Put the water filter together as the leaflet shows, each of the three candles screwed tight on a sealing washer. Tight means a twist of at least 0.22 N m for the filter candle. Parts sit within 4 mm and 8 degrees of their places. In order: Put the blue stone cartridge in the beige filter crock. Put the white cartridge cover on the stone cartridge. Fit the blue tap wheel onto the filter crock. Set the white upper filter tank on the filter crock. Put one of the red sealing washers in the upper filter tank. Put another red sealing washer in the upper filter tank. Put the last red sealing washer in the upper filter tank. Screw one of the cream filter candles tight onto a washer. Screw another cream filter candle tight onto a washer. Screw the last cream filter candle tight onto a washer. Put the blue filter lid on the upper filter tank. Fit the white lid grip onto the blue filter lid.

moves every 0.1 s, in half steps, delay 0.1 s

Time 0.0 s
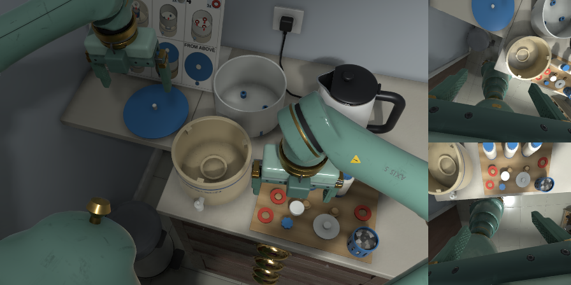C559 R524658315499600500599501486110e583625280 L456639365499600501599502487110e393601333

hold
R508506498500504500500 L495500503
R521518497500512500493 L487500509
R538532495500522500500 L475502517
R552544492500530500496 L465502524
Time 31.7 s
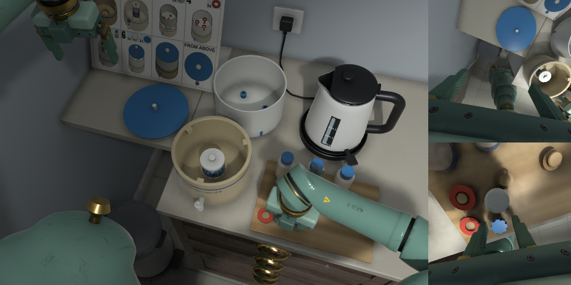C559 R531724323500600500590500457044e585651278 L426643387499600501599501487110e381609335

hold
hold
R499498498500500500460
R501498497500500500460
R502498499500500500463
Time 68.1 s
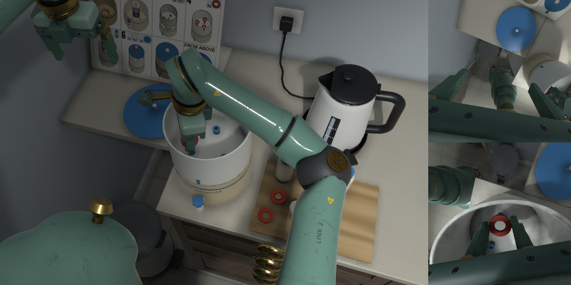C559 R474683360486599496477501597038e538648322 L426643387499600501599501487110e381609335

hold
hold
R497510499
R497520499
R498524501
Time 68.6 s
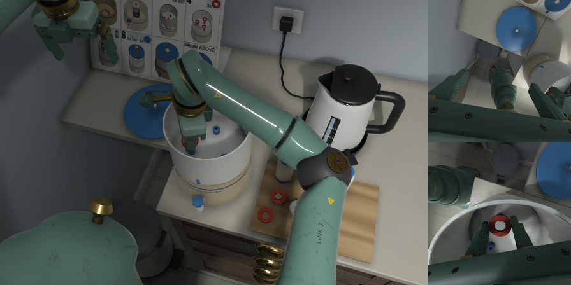C559 R474684360486599496477501597038e538649322 L426643387499600501599501487110e381609335

R500522500e496522495
R499524498
R498522496
R499518498
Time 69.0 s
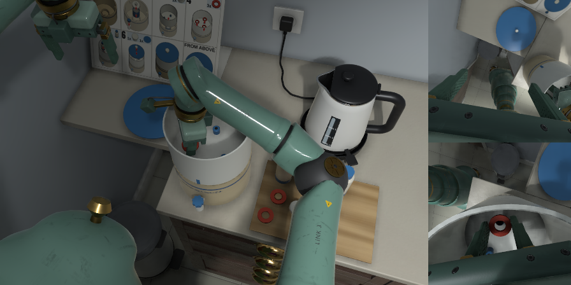C559 R474689360486599496477501597038e538653321 L426642387499600501599501487110e381609335

R500510500
R500504500
hold
hold
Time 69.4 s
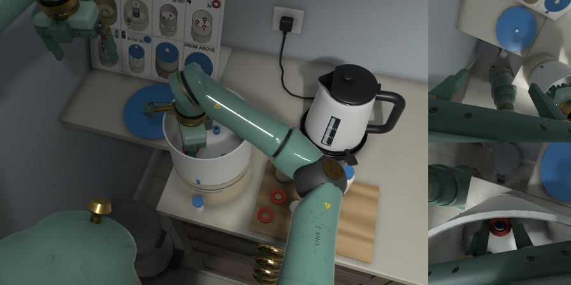C559 R473692360486599496477501597038e538655321 L426643388499600501599501487110e381609335

R499500498
R499502498
R499504498
R498502496
R498502496
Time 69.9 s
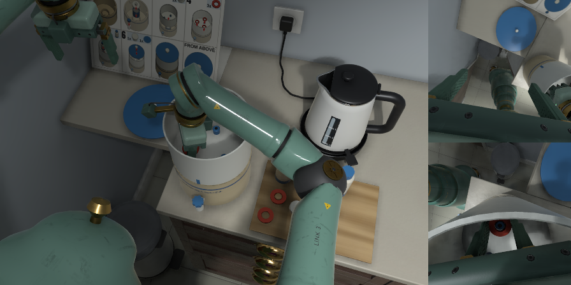C559 R473693360486599496477501597038e538656321 L426643388499600501599501487110e381609335

R499504498
R499498498
hold
hold
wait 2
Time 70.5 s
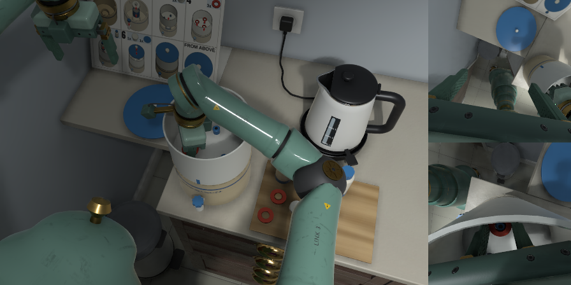C559 R473693360486599496477501597038e538656321 L426643387499600501599501487110e381609335

hold
R502500499
hold
R502498499
hold
R500498500
R500500500
R500502500
R502504499
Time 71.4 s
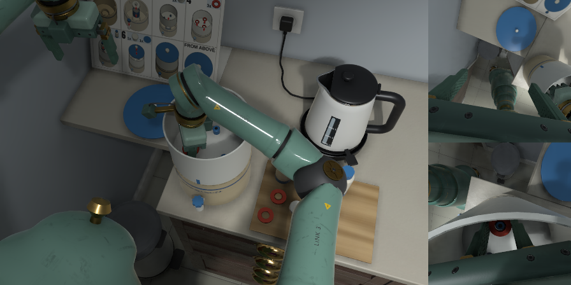C559 R473693360486599496477501597038e538656321 L426643387499600501599501487110e381609335

R501504497
R501504497
R502504499
R500504500
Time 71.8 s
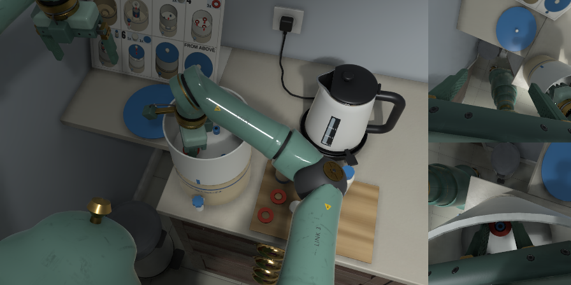C559 R474694360486599496477501597038e538656321 L426643387499600501599501487110e381609335

R499504498
hold
R499502498
R499504498
